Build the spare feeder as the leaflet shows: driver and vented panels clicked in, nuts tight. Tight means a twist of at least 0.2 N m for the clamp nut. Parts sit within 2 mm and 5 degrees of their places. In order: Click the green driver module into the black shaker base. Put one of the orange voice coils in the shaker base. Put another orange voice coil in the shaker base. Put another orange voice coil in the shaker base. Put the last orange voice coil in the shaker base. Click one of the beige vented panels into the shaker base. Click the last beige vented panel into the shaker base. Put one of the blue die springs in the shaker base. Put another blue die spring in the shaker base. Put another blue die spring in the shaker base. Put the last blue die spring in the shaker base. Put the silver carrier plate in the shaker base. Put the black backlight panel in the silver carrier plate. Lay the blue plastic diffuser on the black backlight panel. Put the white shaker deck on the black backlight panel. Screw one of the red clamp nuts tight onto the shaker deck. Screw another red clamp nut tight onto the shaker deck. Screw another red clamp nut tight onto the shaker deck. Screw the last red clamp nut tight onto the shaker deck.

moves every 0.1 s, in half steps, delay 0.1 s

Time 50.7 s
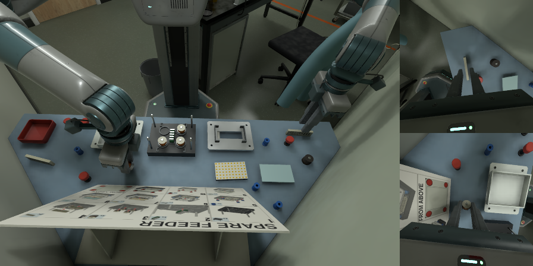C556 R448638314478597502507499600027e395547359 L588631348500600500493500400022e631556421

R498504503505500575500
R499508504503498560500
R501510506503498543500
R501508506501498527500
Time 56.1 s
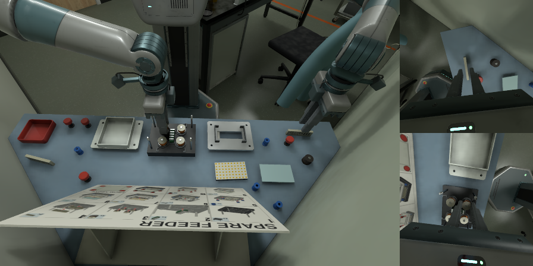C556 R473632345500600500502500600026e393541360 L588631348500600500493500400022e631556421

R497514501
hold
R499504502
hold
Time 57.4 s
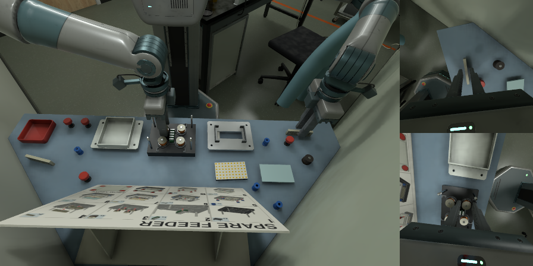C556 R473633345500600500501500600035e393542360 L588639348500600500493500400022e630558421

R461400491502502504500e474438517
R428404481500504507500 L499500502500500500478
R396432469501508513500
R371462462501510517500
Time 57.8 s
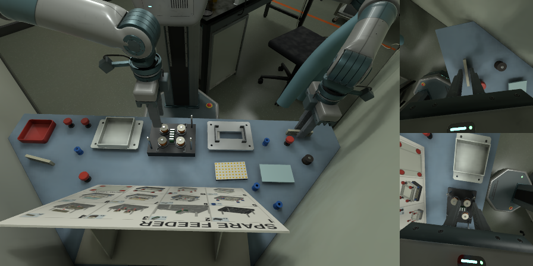C556 R469618344498600500502500600035e389532362 L588641348500600500493500400022e630559420

R359492459503510521500
R353506457502510523487
R353514457502512523500e446502519
R352518459502512523500e452502518 L499496502
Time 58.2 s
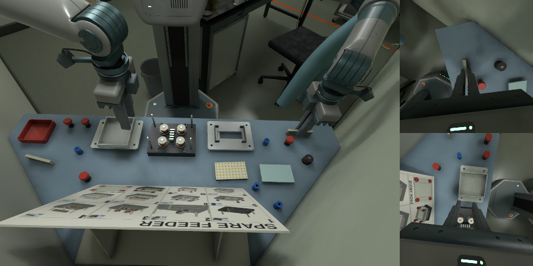C556 R447615337488599501508500600035e377529366 L588641348500600500493500400007e630559420

R354520460502512523500 L498484503
R352520459502512523500 L493466503
R352522459503512524500 L474446502
R352522459504512522500 L450430503
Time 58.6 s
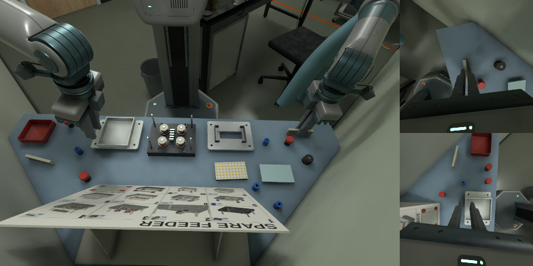C556 R424618329477597503514500599022e369530370 L588639348500600500493500400007e630558421

R354524460504510522500 L417430505
R357528462504510519500e476520508 L391434504e471478442
R368536467502508516500 L373448507500498500500e461480426
R385542474501506513500 L366456507e453478418
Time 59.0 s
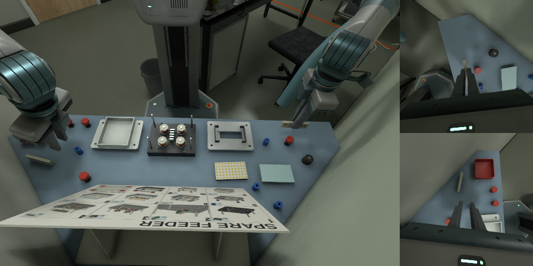C556 R400622322466594508521499598022e363533372 L577629348500600500493500400007e628555416

R413544486 L360464508
R441540494 L360468508500498500500
R468526501 L357470508
R486514500 L357470508502498501500
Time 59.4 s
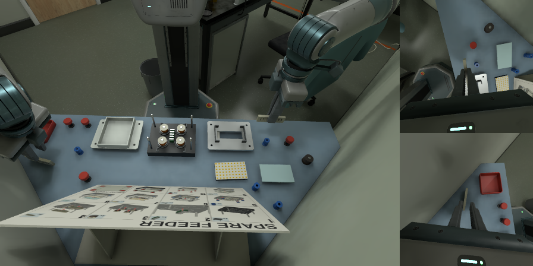C556 R385629319461592510524499597022e359537373 L555622349501600500494500400007e621552403

R494506501 L357470508501498503500
L359470507e408480407
L359470507499498502500
L359470507500496500500
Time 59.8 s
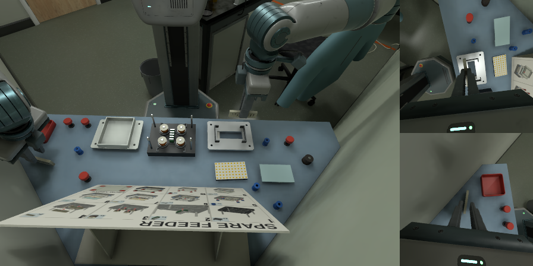C556 R383631319461591510523500597022e358538373 L532618349500600500496500400007e608550387

L357470508
L357472508
L357480508499498502500
L360490508499498502500e379486436
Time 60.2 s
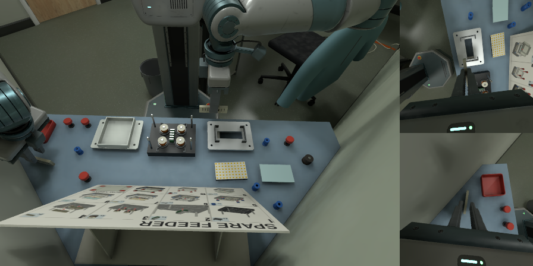C556 R383631319461591510523500597022e358539373 L509613350501600500497500400007e590546373

L367516508
L380544507499498502500
L412574506
L446590505
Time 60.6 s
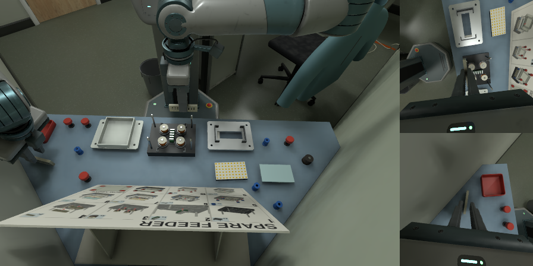C556 R383631319461591510523500597022e358538373 L487615351501600500499500400007e570546363

L476582503
L493564503
L499540502
R501498503
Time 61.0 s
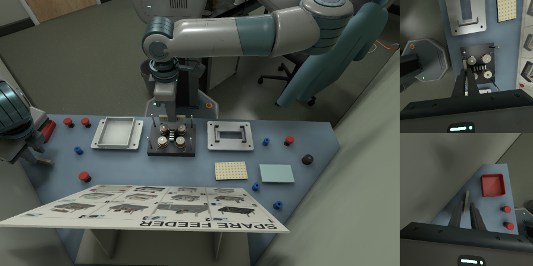C556 R383631319461591510523500597022e358538373 L480628351500600500499500400007e564554361

L501508503
hold
hold
hold
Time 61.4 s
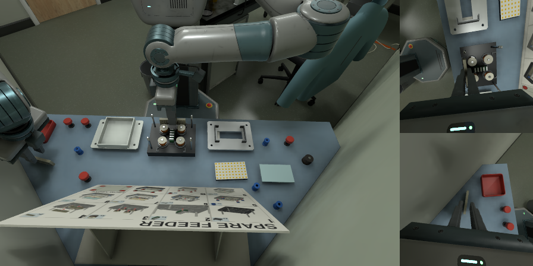C556 R383631319461591510523500597022e358538373 L480631351500600500499500400007e564556361

hold
hold
L503498502
R503496502 L504498501
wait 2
R503498502
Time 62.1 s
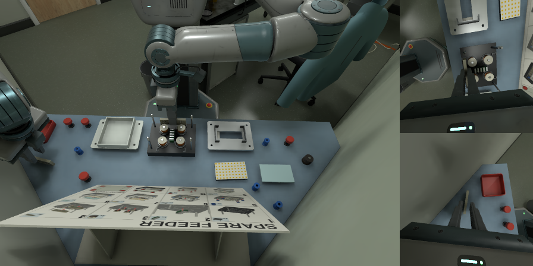C556 R383631319461591510523500597022e358538373 L480631351500600500499500400007e564556361

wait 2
L499502504
L498504506
L498510506
L499512504
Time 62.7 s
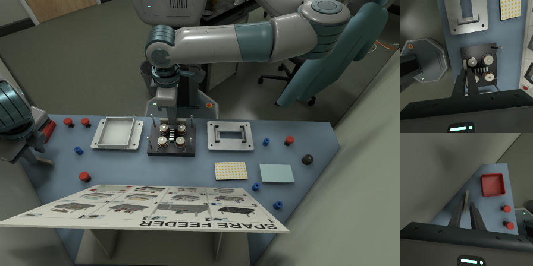C556 R383631319461591510523500597022e358538373 L480631351500600500499500400007e564556361

L501514503
L501516503
L501516503
L501518503
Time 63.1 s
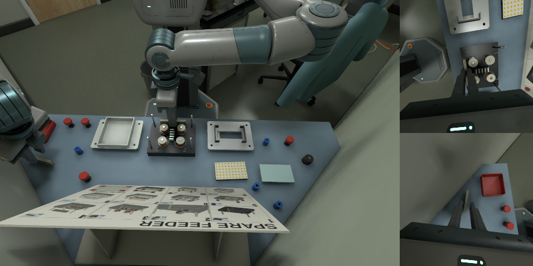C556 R383631319461591510523500597022e358538373 L480634351500600500499500400007e564558361

L501522503
L502528501
hold
L501526503
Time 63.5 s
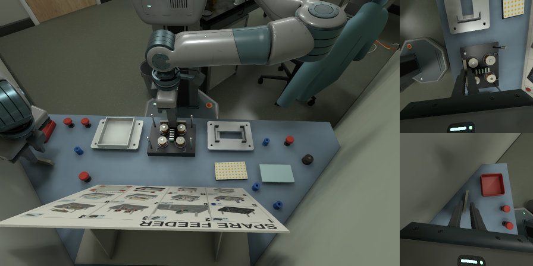C556 R383631319461591509523500597022e358538373 L480634351500600499499499400007e564558361

hold
hold
L501508503
L501494503
L501490503
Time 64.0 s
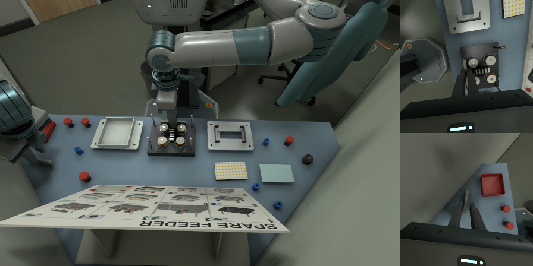C556 R383631319461591510523500597022e358539373 L480635351500600500499500400007e564559361

hold
hold
L501490503
hold
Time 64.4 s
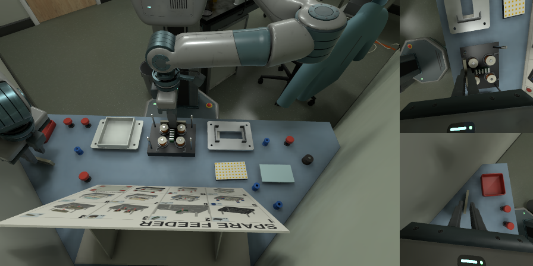C556 R383631319461591510523500597022e358538373 L480635351500600500499500400007e564558361

hold
R498506503 L501490503500500500510
R493514503500502500500 L501490503500500500507
R488528504
R485536504500504500500 L503498502
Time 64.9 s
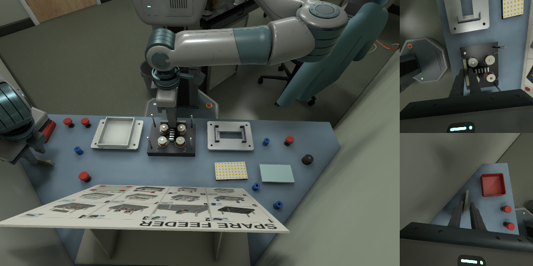C556 R382633319461591510524500597022e358539373 L480633351500600500499500400014e564558361

R485538504 L502488501
R487530506 L504472501
R492520504 L512444501
R495510504 L526422498
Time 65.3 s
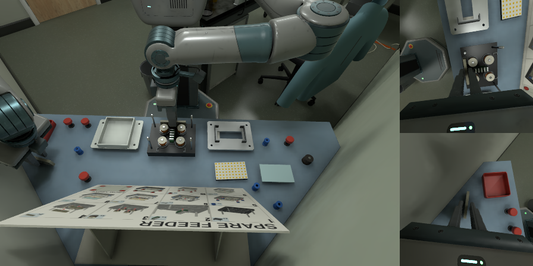C556 R380639319461591511525500597022e357543373 L480631351500600500499500400014e564557361

L556414492e550448519
R501500503499500502478 L587420486e575452531
L614436480e598462544
L628454477500500500518
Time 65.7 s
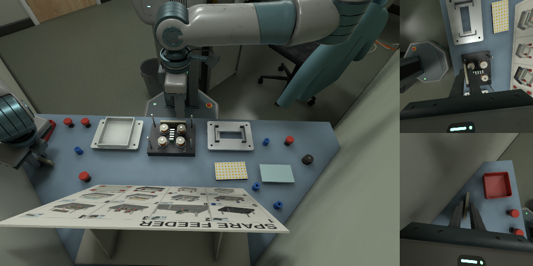C556 R379640319461591510525500597008e357543373 L489618349500600500499500400014e571549363

L635468477
L638476477
L638480477
R501494503 L638482477
